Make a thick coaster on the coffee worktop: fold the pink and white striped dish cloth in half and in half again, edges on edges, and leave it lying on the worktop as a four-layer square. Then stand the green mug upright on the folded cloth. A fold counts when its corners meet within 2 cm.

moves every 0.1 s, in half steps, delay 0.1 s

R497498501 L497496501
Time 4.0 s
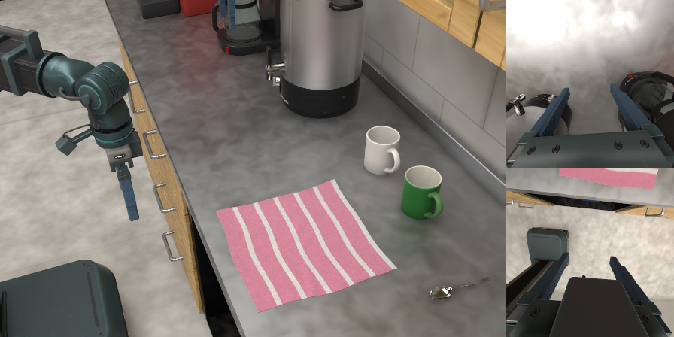C538 R435675451499600500534500406080e412612462 L477675646500600500467500594080e452612639

R508498498498494499500 L497496482498506499500
R525498496497486498495 L497496454497514498495
R546498492494478499500 L499496418495522497500
R562496490491470499492 L499496391491530495497
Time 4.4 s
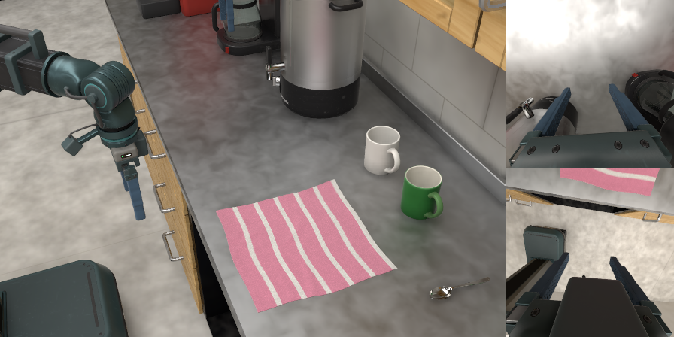C538 R439675451500600499540499408078e414612462 L477675639501600498473502596075e452612635

R572496489489466498500 L499496376490536494500
R574496488488464497497 L501496373490538494497
R574494488489462498500 L505494373490538494500
R576494489488462500497 L509494373491538492497
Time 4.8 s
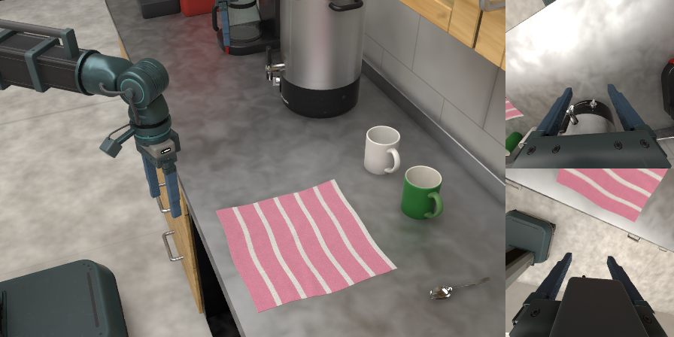C538 R454675449502600491562491422069e428612463 L478675613503600491499509600069e450612617

R576494489488462500500 L516494375491538492500
R576492489488464500497 L522492376492538490497
R577492487486464501500 L529492376490538489500
R576492489485462503497 L531492377490540489497
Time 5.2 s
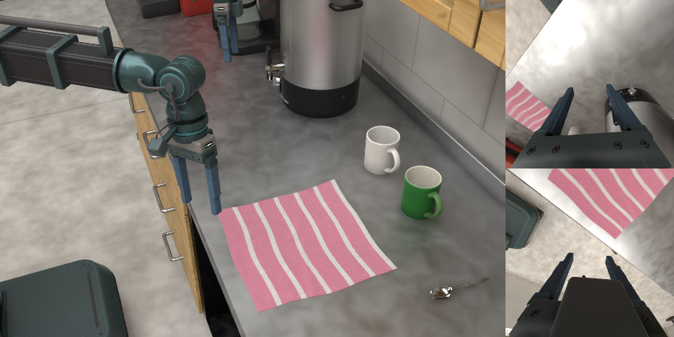C538 R471674446505599483581486443063e442612464 L482674586506599484528514595063e452612598

R576492489486462504500 L531492379491540488500
R576490489486464504497 L531490379491538488497
R576488489486464504500 L531488379492536486500
R576488489485464505497 L533488380492536486497
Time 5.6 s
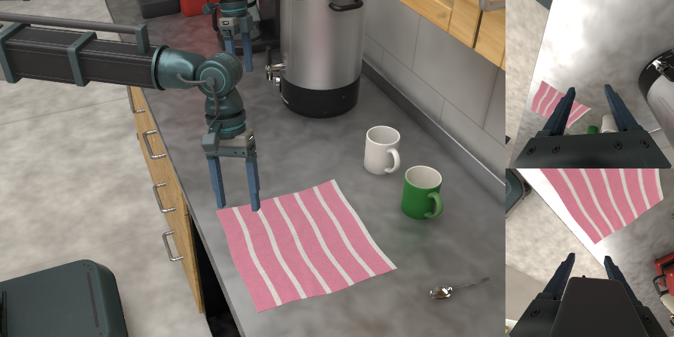C538 R488673443508597475594485469057e457612465 L489673559508597476555516582057e457612580

R578488490484464507500 L533488380490538485500
R579488488486464508497 L536488380491538483497
R577488487486464508500 L536488380492536482500
R576486489484464507496 L535486381494536483496
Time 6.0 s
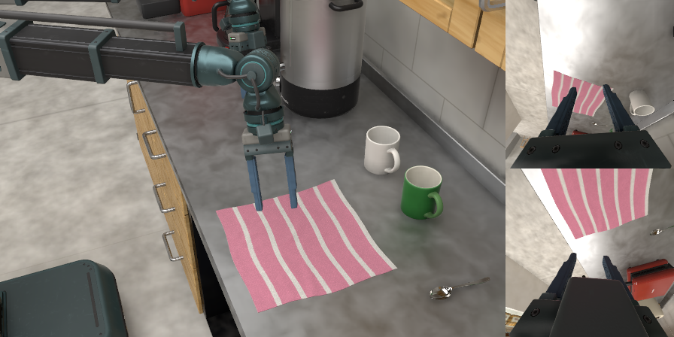C538 R506672441510594468599488497051e473612466 L497672533511594468577513562051e464612561

R575484491483464509500 L537486382494536483500
R576484489485464510500 L538484383492536482500
R566486490488470509500 L532486398494530483500
R548488493490478506500 L523488425496522486500
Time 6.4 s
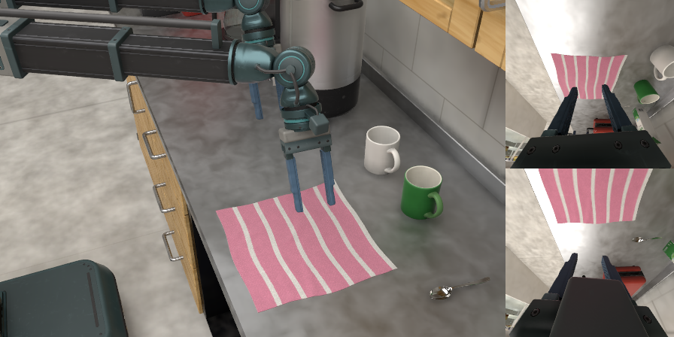C538 R523670438513591460597497524047e488612468 L505670508513591460592504539047e471612542

R526490499494488503500 L511490458498512492500
R507492500 L502492485498504496500
hold
hold
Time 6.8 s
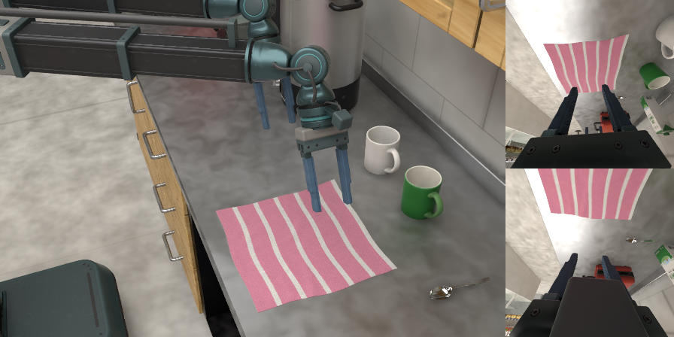C538 R528669437514590458595500531047e494612468 L508669499514590458595500532047e474612534

hold
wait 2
R497500501e502506501 L499502502e504506500
R497512501e502518501 L499512502e504518500
R496524502e502530501 L497524501e503530499
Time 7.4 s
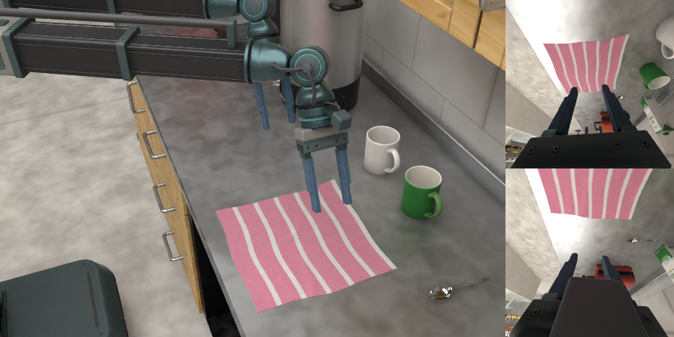C538 R528670437514590458595500531047e494614468 L508670499514590458595500532047e474614534

R496534502e503538499 L497534501e503538499
R497544501e504544498 L497544501e505544496
R499552502e506546494 L497554501e507546492
R499550502e506544494 L497552501e506544494
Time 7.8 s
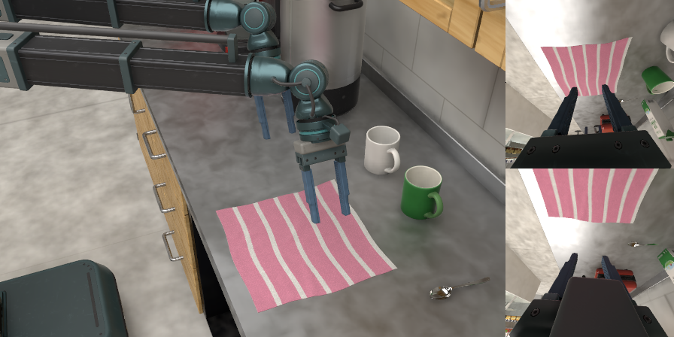C538 R528677437514590458595500531047e494620468 L508677499514590458595500532047e474620534

R497550501e502544497 L496550502e504544498
R497550501e502544497 L496552502e504544498
R497548501e501544498 L497550501e504544498
R496548502e502544501 L497548501e504544500
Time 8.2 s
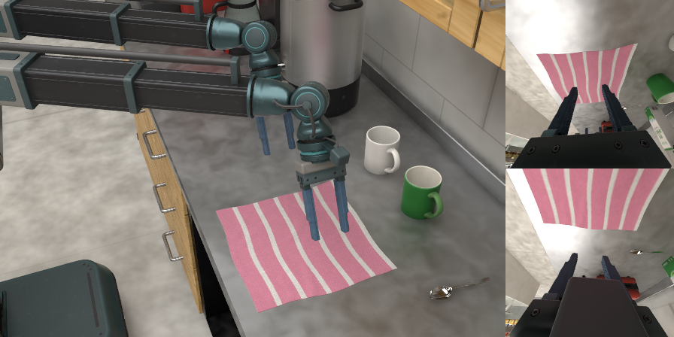C538 R528688437513590460595500531047e494630467 L508688499514590460595500532047e474630534

R496546502e502544501 L498548503e503544502
R499548502e503544499 L498550503e505544499
R499548502e503544499 L497548501e504544498
R497548501e501544498 L498548499e504544498
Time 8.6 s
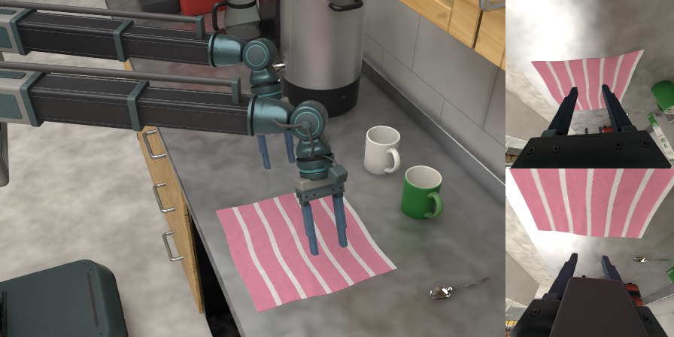C538 R528698437513590459595500531047e494640467 L508698500514590460595500532047e474640534

R497548501e501544498 L497548501e504544498
R497548501e501544498 L497548501e504544498
R497548501e501544498 L497550501e504544498
R497548501e501544498 L499550502e505544499
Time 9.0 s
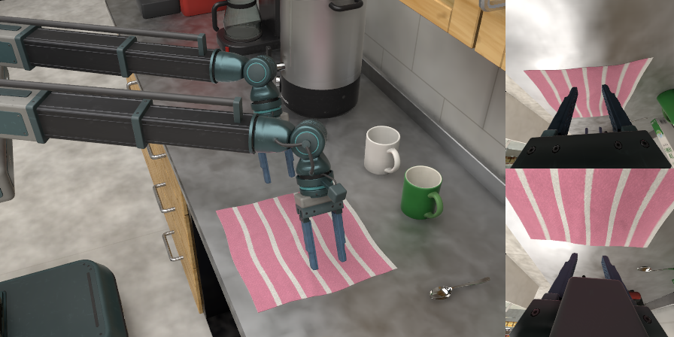C538 R528709437513590459595500531047e494653467 L508709499514590459595500532047e474653534

R497544501e501544503 L499546502e503544502
R497534501e499544506 L499534502e500544507
R498520503e499530506 L496520502e499530506
Re501512503 L496506502e501512503
